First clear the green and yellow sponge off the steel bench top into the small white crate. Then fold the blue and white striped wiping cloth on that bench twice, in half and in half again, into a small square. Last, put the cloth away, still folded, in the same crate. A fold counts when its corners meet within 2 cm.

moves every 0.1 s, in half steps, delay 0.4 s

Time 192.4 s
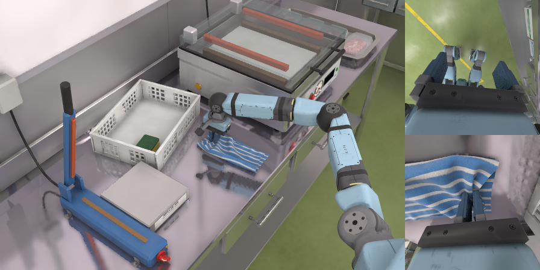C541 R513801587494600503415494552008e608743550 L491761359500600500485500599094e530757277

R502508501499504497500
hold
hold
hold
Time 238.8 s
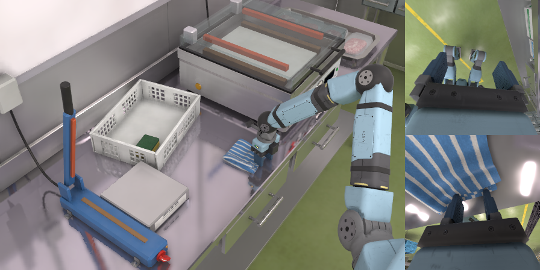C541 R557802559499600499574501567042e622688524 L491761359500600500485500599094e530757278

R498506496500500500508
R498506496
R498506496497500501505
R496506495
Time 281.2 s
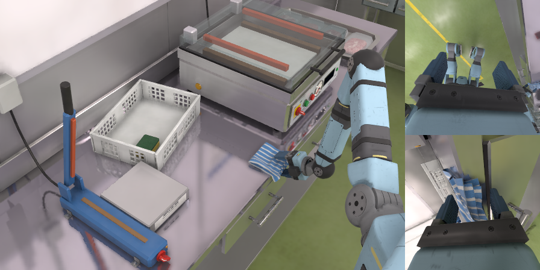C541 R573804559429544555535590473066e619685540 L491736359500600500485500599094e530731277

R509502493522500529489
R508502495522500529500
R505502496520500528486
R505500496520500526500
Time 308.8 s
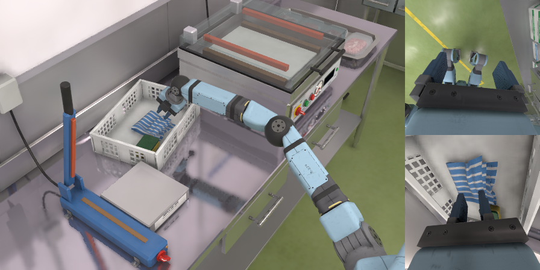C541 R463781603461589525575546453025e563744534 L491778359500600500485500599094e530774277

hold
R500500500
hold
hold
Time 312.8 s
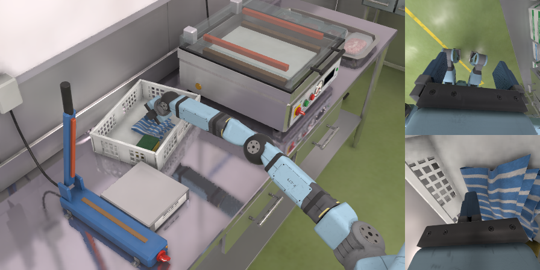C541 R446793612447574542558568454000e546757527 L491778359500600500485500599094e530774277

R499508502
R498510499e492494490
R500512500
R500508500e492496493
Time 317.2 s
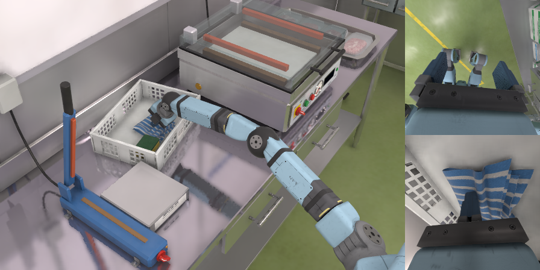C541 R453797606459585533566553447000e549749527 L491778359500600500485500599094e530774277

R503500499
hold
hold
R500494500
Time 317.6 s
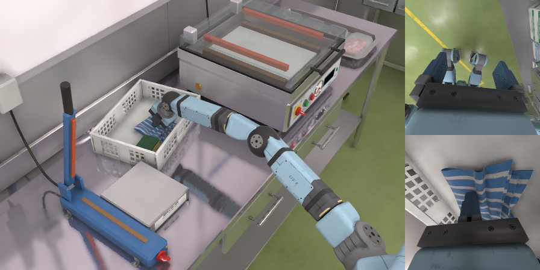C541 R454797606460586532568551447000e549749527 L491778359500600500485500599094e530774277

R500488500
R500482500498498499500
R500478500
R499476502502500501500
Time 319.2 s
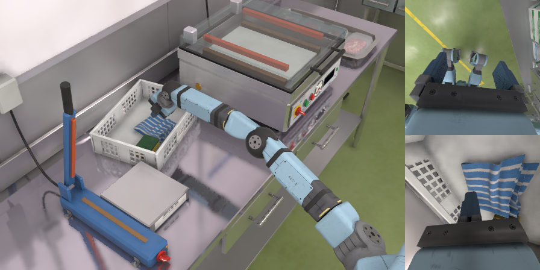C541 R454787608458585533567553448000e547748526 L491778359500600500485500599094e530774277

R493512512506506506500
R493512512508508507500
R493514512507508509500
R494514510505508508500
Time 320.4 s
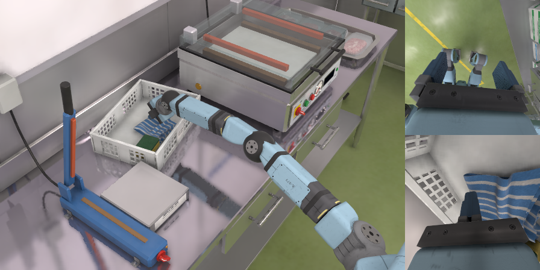C541 R450794614454577545555564447000e546753526 L491778359500600500485500599094e530774277

hold
hold
R500500500
hold
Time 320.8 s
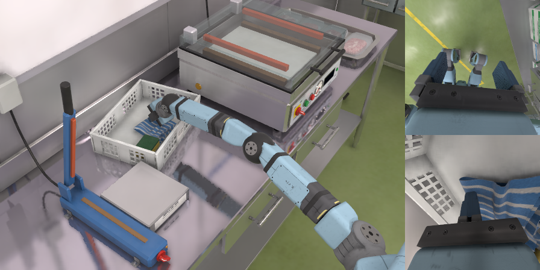C541 R450797614453576545554565447000e546755526 L491778359500600500485500599094e530774277

hold
R501502498498500499500
R503502495498500496500
R504500493498500496500
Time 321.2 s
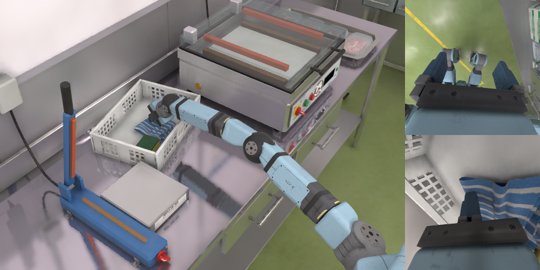C541 R450797614453576545554565447000e546755526 L491778359500600500485500599094e530774277

R505498491496500495500
R506500490496500495500
R505502491496500495500
R507500492495500497500
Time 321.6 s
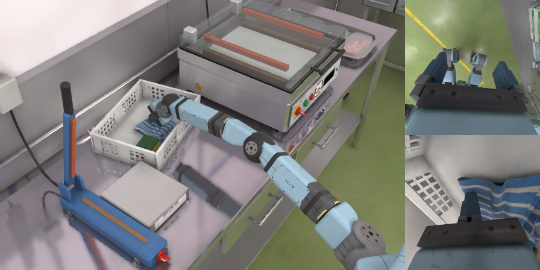C541 R451797613455577544556563446000e546754526 L491778359500600500485500599094e530774277

R505500491495500497500
R505500491496500495500
R504500493
R503500495
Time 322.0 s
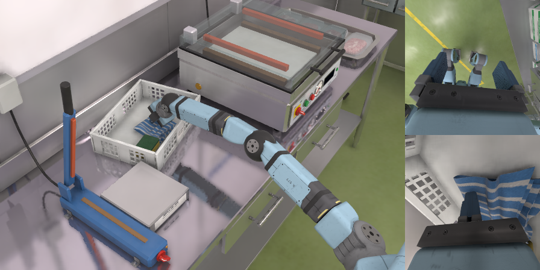C541 R452797611457580542558560444000e547752526 L491778359500600500485500599094e530774277

R501500498498500499500
hold
hold
hold
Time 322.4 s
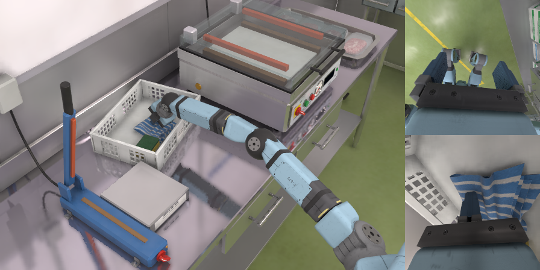C541 R453797610459582540559557443000e548751526 L491778359500600500485500599094e530774277

R503494499
R503490499500498500500
R503482499
R504476498498496499500
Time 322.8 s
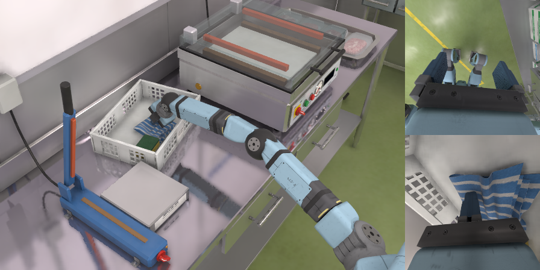C541 R453797610459582539559557443000e547751526 L491778359500600500485500599094e530774277

R505476496499494497500
R505476496499492497500
R502476497497492498500
R502478497497492498500
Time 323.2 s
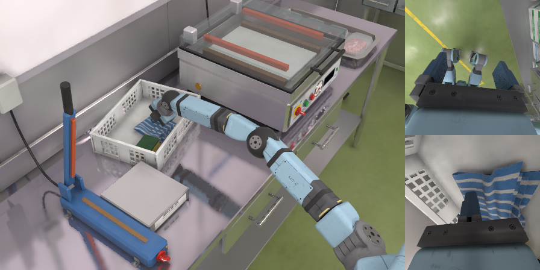C541 R453794609459583539560556443000e548749527 L491778359500600500485500599094e530774277

R502484497499492497500
R504488498
R501492498498498499500
hold
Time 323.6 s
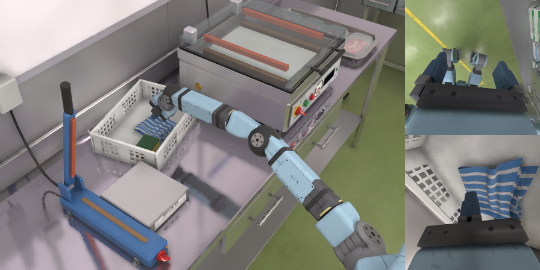C541 R454789608458584535564554446000e549748527 L491778359500600500485500599094e530774277

R500500500500500500500
hold
hold
R495502501502500501500
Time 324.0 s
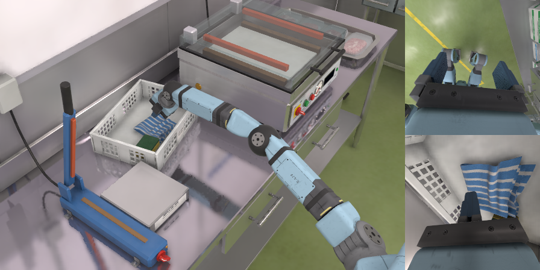C541 R455786608458585533567553448000e549747527 L491778359500600500485500599094e530774277

R489504503502502504500
R484506504506504506500
R481506505508504507500
R481508505507504509500
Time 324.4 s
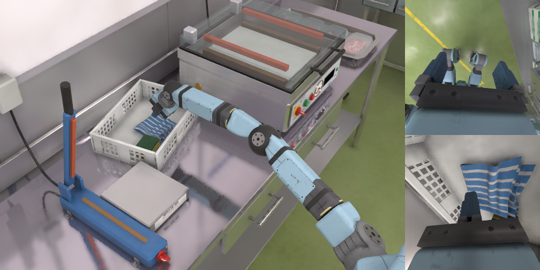C541 R455786608458585533566553448000e550747527 L491778359500600500485500599094e530774277

R483510506507504509500
R484508507507504509500
R484508507507504509500
R486510508507504509500
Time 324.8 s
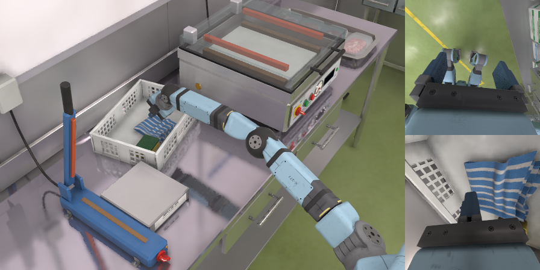C541 R451788609455581538563559449000e548749526 L491778359500600500485500599094e530774277

R489512507507504509500
R491512507508504507500
R493512508506504506500
R493516508504502505500
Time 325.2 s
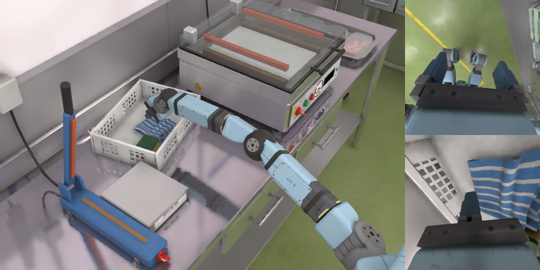C541 R447790611451575544556566450000e546752525 L491778359500600500485500599094e530774277

R493518508
R497518505502500501500
R499516502e492500493
R500514500
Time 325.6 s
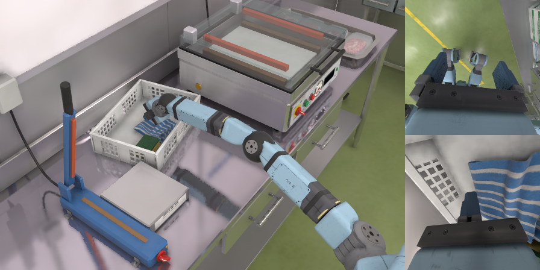C541 R445793612449571548552570451000e545752525 L491778359500600500485500599094e530774277

R500510500e490496489
hold
hold
hold
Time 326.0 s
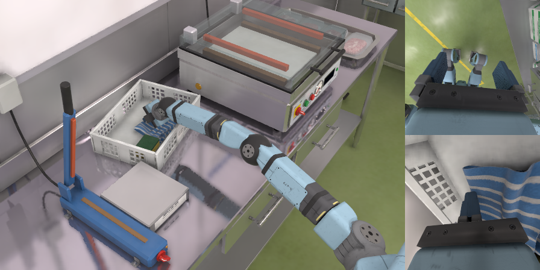C541 R445797613448570549551571452000e543755524 L491778359500600500485500599094e530774277

hold
hold
R501500498
R501502498498500499500
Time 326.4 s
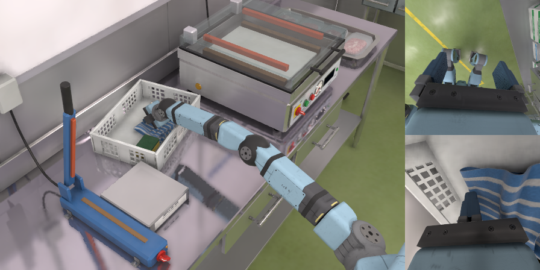C541 R445798613448570549551571452000e542754523 L491778359500600500485500599094e530774277

R504502498497500498500
R505502496498500496500
R507498492496500495500
R508500491496500495500
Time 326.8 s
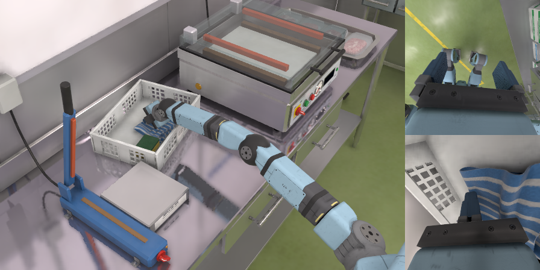C541 R445798613448570549551571452000e542754523 L491778359500600500485500599094e530774277

R509500493496500495500e510494506
R509500493496500495500
R506500494496500495500
R504498493497500498500
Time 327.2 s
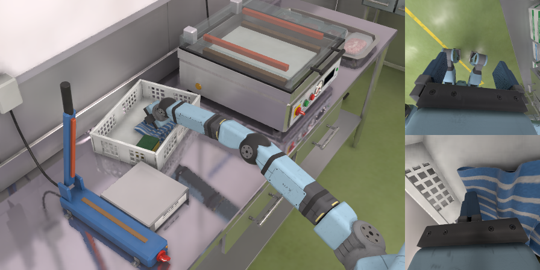C541 R446798611451573547554568450000e543752523 L491778359500600500485500599094e530774277

R505500496497500498500e508498507
R504502498
R501502498
hold
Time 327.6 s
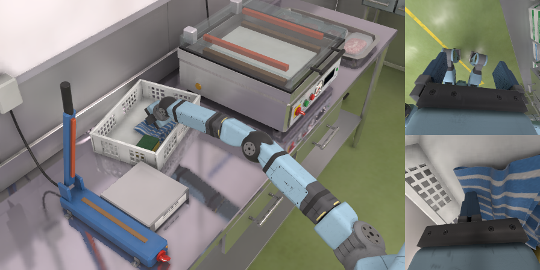C541 R448798610453576545556565448000e544751524 L491778359500600500485500599094e530774277

hold
hold
R503492499
R503484499499500497500e507498504
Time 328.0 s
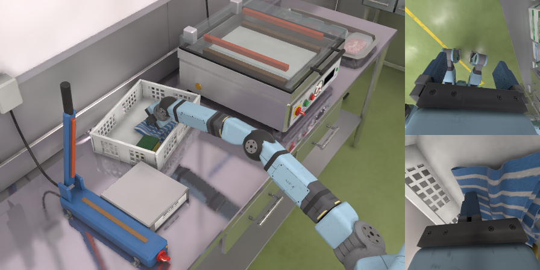C541 R448798609453577544556564447000e546751525 L491778359500600500485500599094e530774277

R504476498
R508476498499500495514
R511476497500496488510
R515478498502494480519
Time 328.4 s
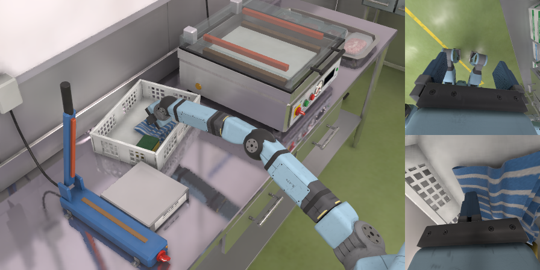C541 R448797609454577543556564447000e546750525 L491778359500600500485500599094e530774277

R519482500504494477500
R521482501504494477511
R522484499503494476500
R524488498503494476509
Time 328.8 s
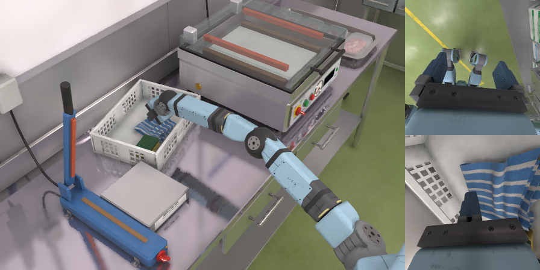C541 R450791609458580543562560448010e547748525 L491778359500600500485500599094e530774277

R522492499504494477500
R520496498504492477509
R517500494502492478500
R517502491502492478510
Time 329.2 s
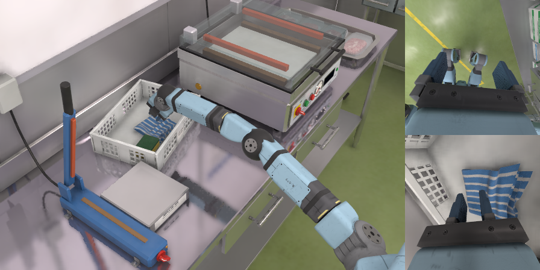C541 R455787609471585543574549453036e544748523 L491778359500600500485500599094e530774277

R515504490504492477500
R516504489504492477509
R515506490502492478500
R511506493502492478504
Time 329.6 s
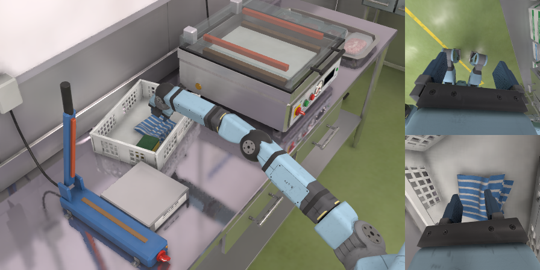C541 R460787608484588544584536459055e543748522 L491778359500600500485500599094e530774277

R506514494502494480500
R503518495504498486500
R504520498503500490500
R504518500501502494500
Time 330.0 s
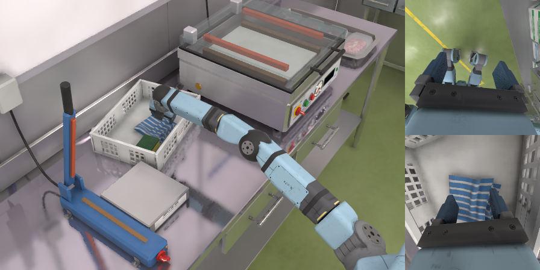C541 R463788606496589546591521466069e542747520 L491778359500600500485500599094e530774277

R502512501
hold
hold
hold
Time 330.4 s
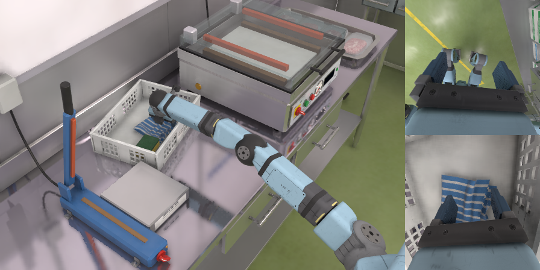C541 R464792605505588548594513468069e539750519 L491778359500600500485500599094e530774277

hold
R500504500501500498500
R499506502503500499500
R499506502503500499500
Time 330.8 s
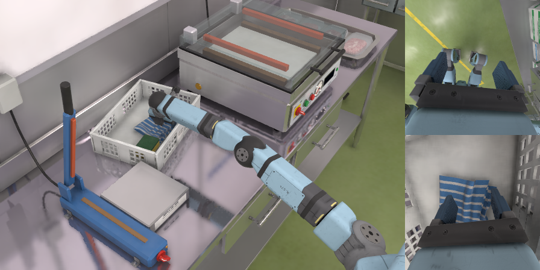C541 R464793605505588548594512467069e538752518 L491778359500600500485500599094e530774277

R499508502503500499503
R497508501503500499500
R497508501503500499497
R499506502503500499500
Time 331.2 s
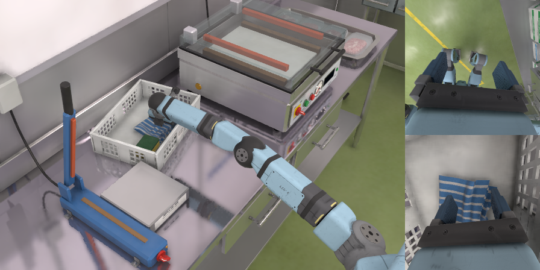C541 R464794605506587549594512467069e538752518 L491778359500600500485500599094e530774277

R499504502
R498504499502500501500
hold
hold
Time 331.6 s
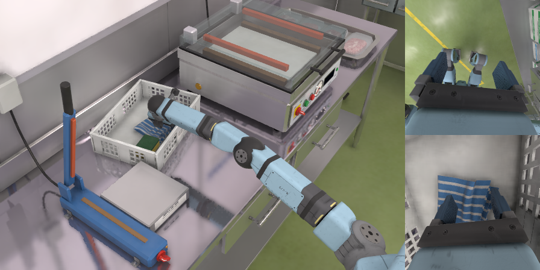C541 R463795605507586551594512467066e537752518 L491778359500600500485500599094e530774277

hold
hold
hold
hold
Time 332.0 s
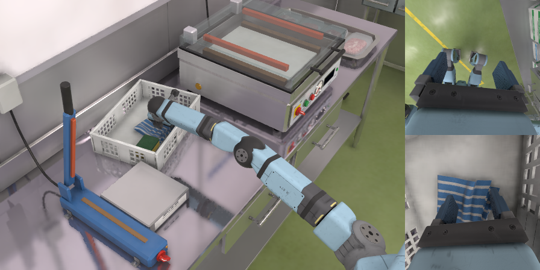C541 R463796605506585552594513468067e538752518 L491778359500600500485500599094e530774277

R500502500500498500500
hold
R502502501
R500504500
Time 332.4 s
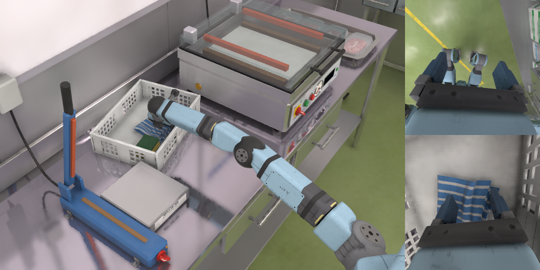C541 R463796605506585552594513468067e538752518 L491778359500600500485500599094e530774277

R500504500
hold
hold
R500502500498500499500
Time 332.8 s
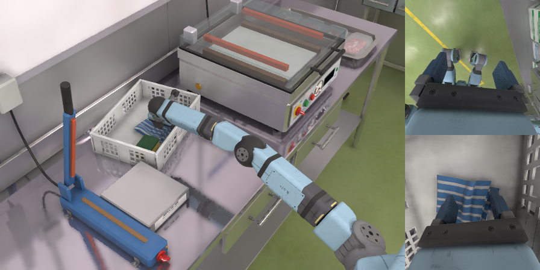C541 R463796605506585552594513468067e538751518 L491778359500600500485500599094e530774277

R501504498
R501504498498502499500
R503504499
R502506501500502500496
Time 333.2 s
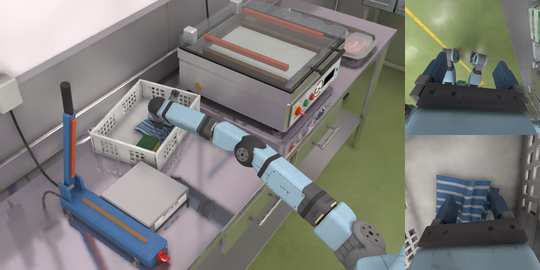C541 R463797605506586551594513468067e538751518 L491778359500600500485500599094e530774277

hold
R504504500498500499493
hold
hold
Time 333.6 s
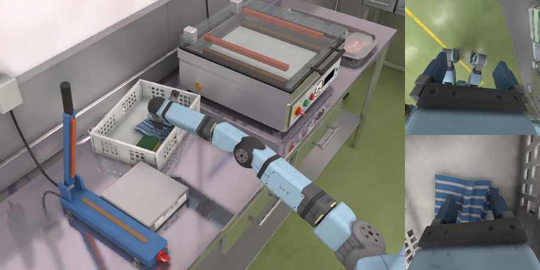C541 R464797605507586551594511467066e538752518 L491778359500600500485500599094e530774277

hold
hold
hold
hold
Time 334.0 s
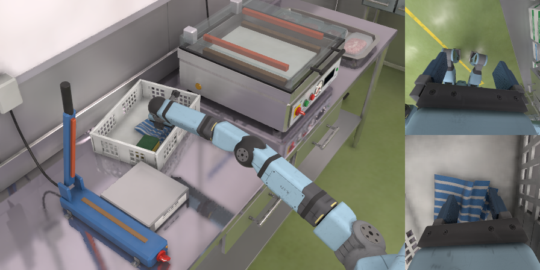C541 R464797605508586550594511467059e538752518 L491778359500600500485500599094e530774277

hold
R499504502500500500497
R501504503500500500492
R502504501
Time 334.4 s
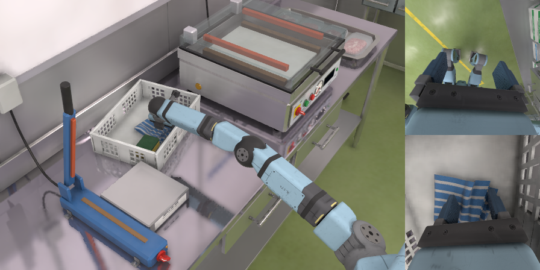C541 R464797605508586550594511467059e538752518 L491778359500600500485500599094e530774277

R502504501500502500493
R504504500
hold
R504504500
